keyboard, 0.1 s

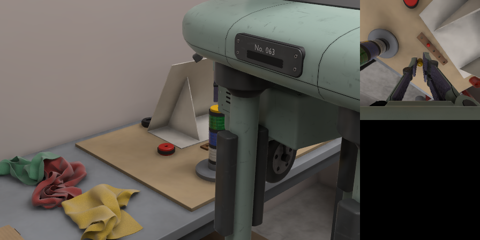R 118 430 1341, 0 100 1, 5 -1 100, 13. Base. Camera 613, -1 35 94, 100 2 0

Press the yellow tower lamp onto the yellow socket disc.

> a4 r14 s18 x7
